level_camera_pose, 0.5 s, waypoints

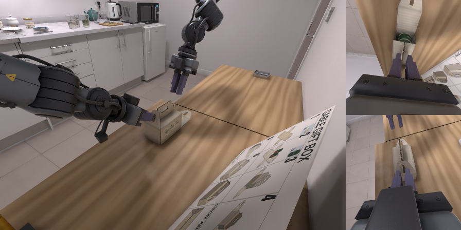R -67 324 469, 48 57 66, 81 0 -59, 12. L 31 294 603, -22 93 -30, 81 0 -59, 16. Base. Camera 451, 3 56 83, 100 -6 0
R483581367548557566581500441012 L508573401478593470581500441016 B500500500

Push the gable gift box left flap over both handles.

R484575368539574554581500441022 L517574413471587459581500441016
